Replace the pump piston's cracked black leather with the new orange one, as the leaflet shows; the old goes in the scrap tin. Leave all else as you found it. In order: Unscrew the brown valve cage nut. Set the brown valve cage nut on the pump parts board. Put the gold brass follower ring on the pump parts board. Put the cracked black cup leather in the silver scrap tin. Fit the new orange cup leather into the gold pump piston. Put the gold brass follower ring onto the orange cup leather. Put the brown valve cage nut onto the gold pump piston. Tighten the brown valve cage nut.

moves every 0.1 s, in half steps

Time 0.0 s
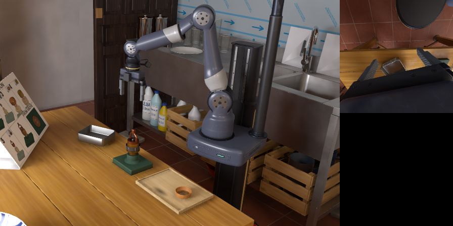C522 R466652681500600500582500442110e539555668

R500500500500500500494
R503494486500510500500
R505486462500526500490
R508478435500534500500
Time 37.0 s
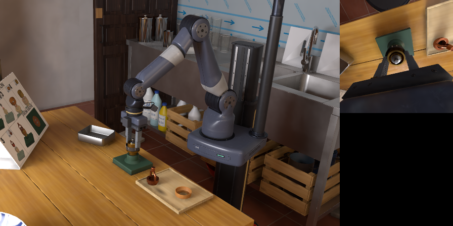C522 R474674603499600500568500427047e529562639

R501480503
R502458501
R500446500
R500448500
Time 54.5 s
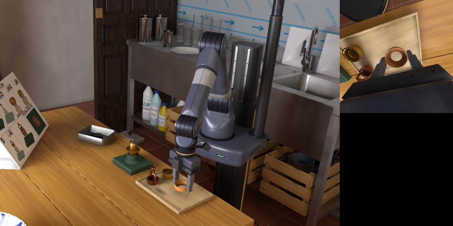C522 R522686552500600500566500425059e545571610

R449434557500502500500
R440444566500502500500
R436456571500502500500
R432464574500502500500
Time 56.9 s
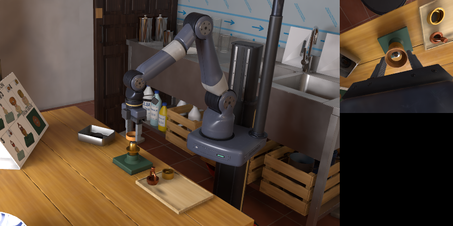C522 R474667603500600500561500420059e532560641

R502510501
R500510500
R499510502
R501510503
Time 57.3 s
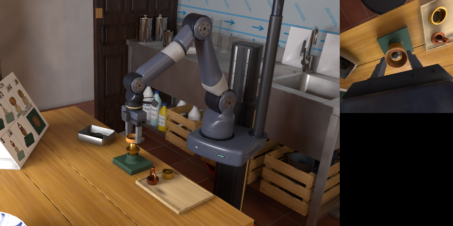C522 R474669603500600500561500420059e531561641

R502510501
R500508500
R500508500
R499510502
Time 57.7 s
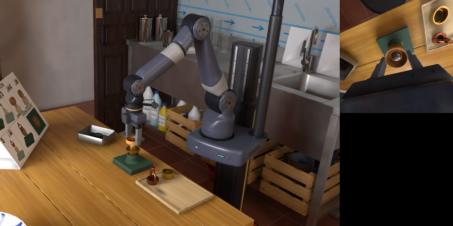C522 R474671603500600500561500420059e530561640

R501510503
R502510501
R502510501
R500510500
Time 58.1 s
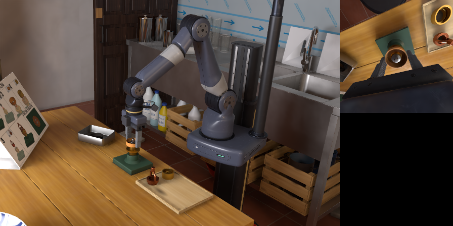C522 R474674603500600500561500420059e529562639

R499510502
R502510501
R502510501
R502510501
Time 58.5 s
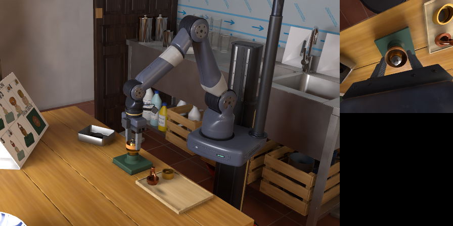C522 R474676603500600500561500420059e528563639

R499510502
R499510502
R500510500
R502510501
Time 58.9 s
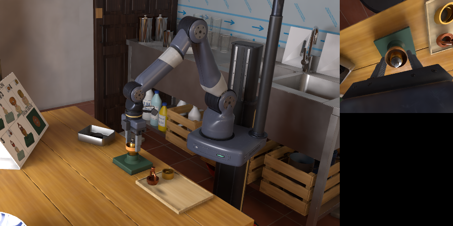C522 R474678603500600500561500420059e527563638

R502498501
hold
R500500500
hold
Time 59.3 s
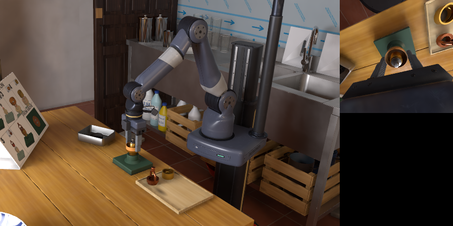C522 R474678603500600500561500420059e527563638

hold
hold
R499498502500500500514
hold
R502500501
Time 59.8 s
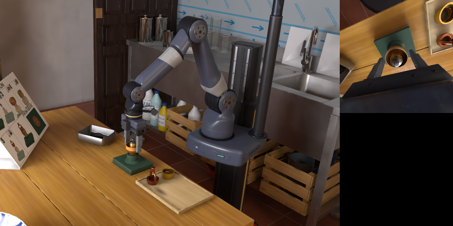C522 R474678603500600500561500420073e527563638

R502500501
R502494501
R500470500
R505446498500498500500
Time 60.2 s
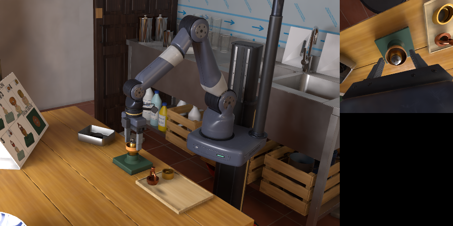C522 R474674603500600500561500421073e528563639

R518434491500498500503
R532438480500498500496
R553460466500496500500
R571486455500496500495
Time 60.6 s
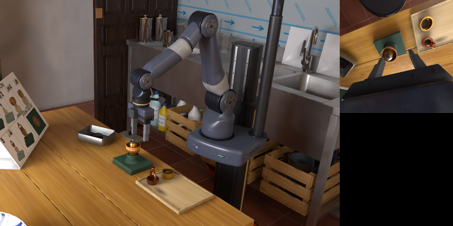C522 R481664599500600500562500422069e537558641

R583512450
R584530448501498498500
R582544447500496500500
R575552452498496499500
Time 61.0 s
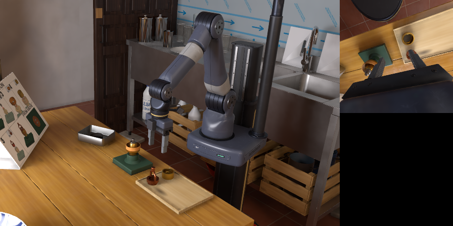C522 R501671586499600500564501423068e543558637

R564560460498496499503
R547560472
R528554485498498499495
R512542493498496499500
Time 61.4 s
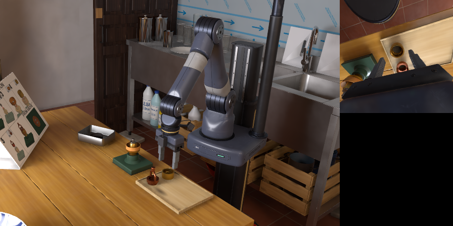C522 R509683580500600500566500425066e542561628

R504522500
hold
hold
hold
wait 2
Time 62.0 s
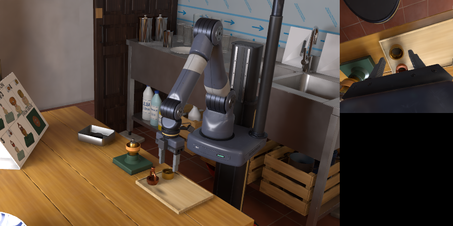C522 R510685580500600500567500425066e541562626

R500516500
R501530498
R503534499
R502524501
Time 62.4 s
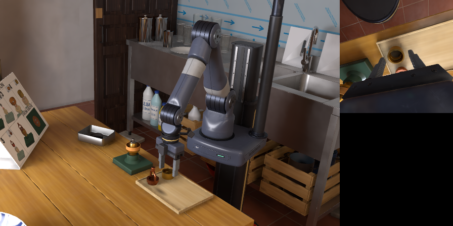C522 R510690580500600500567500425066e539565623

R501514503
hold
hold
R500498500500500500471
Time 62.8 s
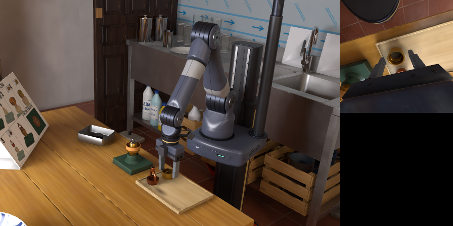C522 R510692580500600500567500425065e538565622

hold
hold
hold
hold
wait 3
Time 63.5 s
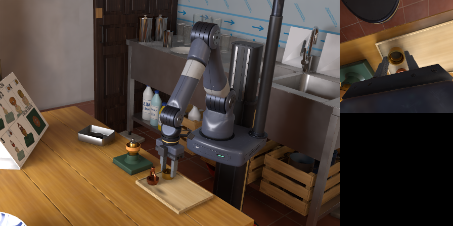C522 R510692580500600500567500425047e539566622

R498478504500502500500
R493454505
R480432513500502500500
R466424523
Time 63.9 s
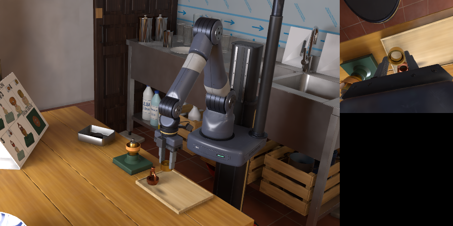C522 R508683581500600500566500425047e541562627

R449424535500504500500
R438432540
R430442546500502500500
R427450549502502501500
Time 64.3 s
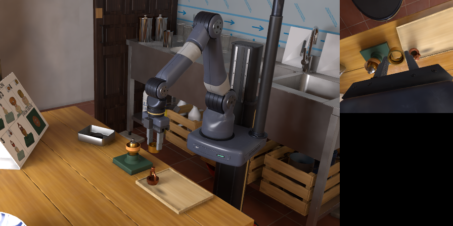C522 R494667591500600499564499423047e541558638

R426454550502504501500
R427460549500504500500
R432470542500504500500
R444484537
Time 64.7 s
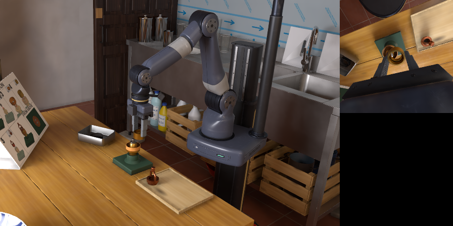C522 R479660600500600500562499421047e538558642

R460502527502502501500
R477514515
R490512506499502502500
hold
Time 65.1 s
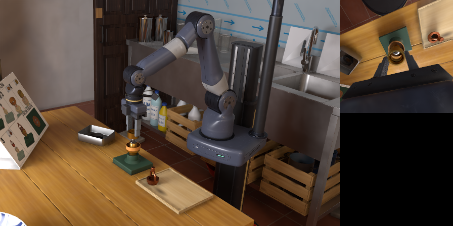C522 R474662603500600500561500421047e534559642

hold
hold
R502500501
R502502501
R502504501
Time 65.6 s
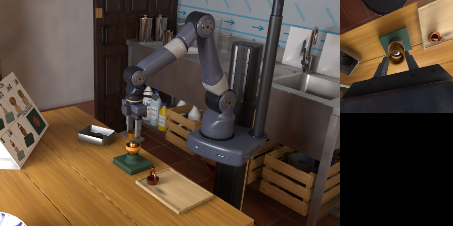C522 R474663603500600500561500421047e534559643

R502506501
R499506502
R499508502
R500510500
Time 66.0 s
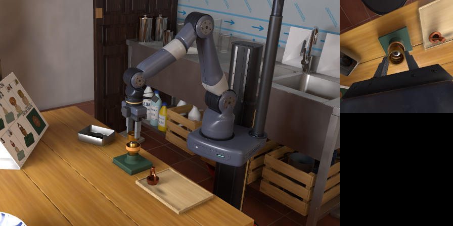C522 R474665603500600500561500421047e533559642

R502510501
R502508501
R501508503
R501510503
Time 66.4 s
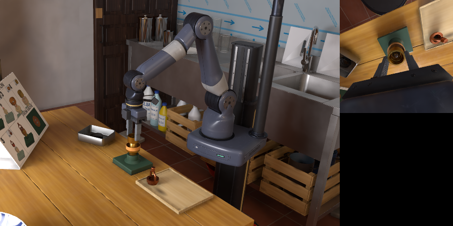C522 R474667603500600500561500421047e532560641

R501510503
R500510500
R500508500
R502508501
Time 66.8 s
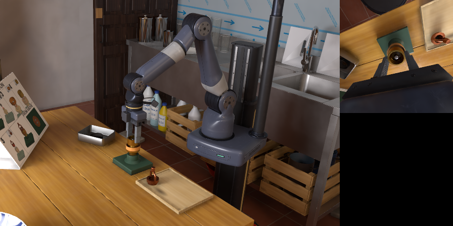C522 R474669603500600500561500421047e531561641

R502508501
R500510500
R500510500
R501508503
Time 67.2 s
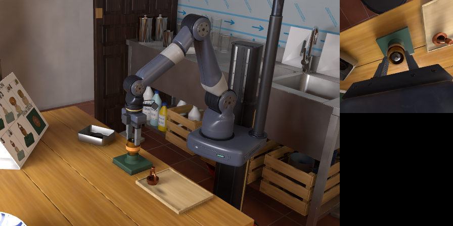C522 R474672603500600500561500421047e530561640

R501508503
R502510501
R500510500
R500510500
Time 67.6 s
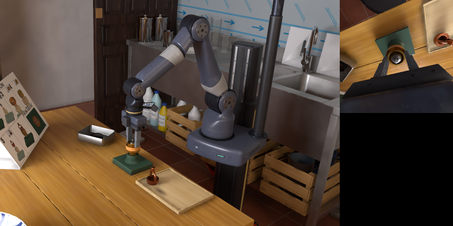C522 R474674603500600500561500421047e529562639

R501510503
R500498500
hold
hold
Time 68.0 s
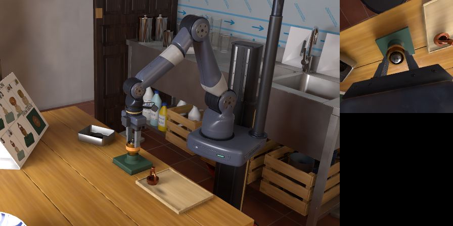C522 R474674603500600500561500421047e529562639

R502498501
hold
hold
R501500503500500500516
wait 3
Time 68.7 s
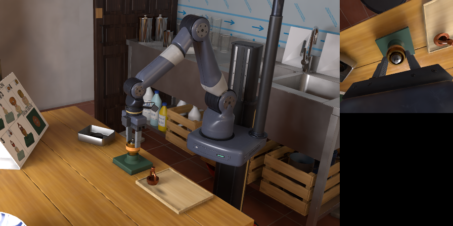C522 R474674603500600500561500421056e529562639

hold
R500498500
R500492500
R503472499500494500500
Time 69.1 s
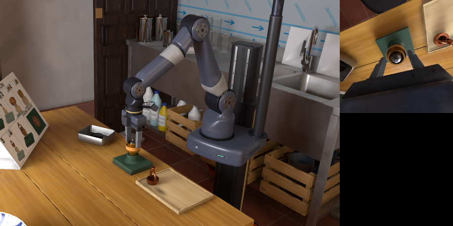C522 R474673603500600500561500421063e529562639

R506450492500486500500
R518446473500478500500
R531456451500474500505
R544478428500472500500
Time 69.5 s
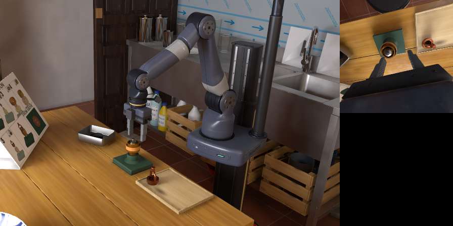C522 R479663595500600500574500432063e535559640

R552498414500472500503
R555516411501472498500
R554524413500472500500
R550532422498472499500
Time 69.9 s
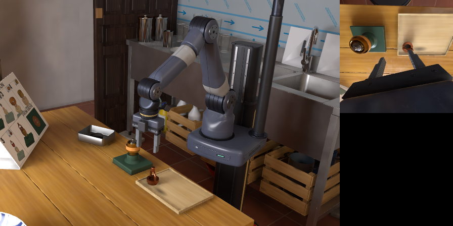C522 R491667576500600501586501450066e537562631

R541536435498472499500
R526536457498472499500
R515534478498474499500
R505520494
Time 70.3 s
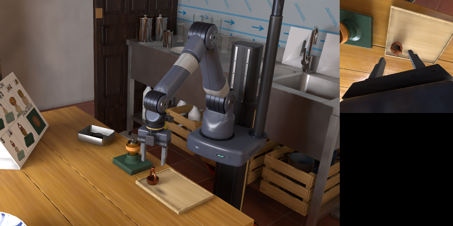C522 R496674568500600500594500467066e536566623

R501504498500496500500
hold
R501498503
R501504503
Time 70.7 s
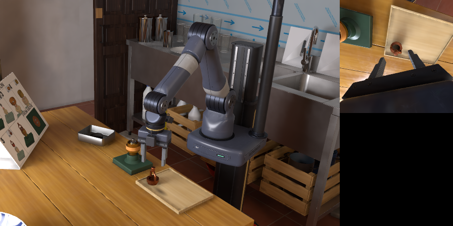C522 R496674568500600500595500468066e536566622

R501520503
R499536502
R499548502
R501554503
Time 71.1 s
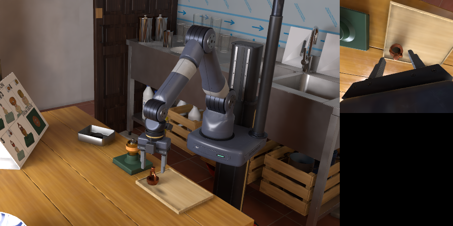C522 R496683568500600501595500467066e534569619

R501550503
R501540503
R499530502
R499522502
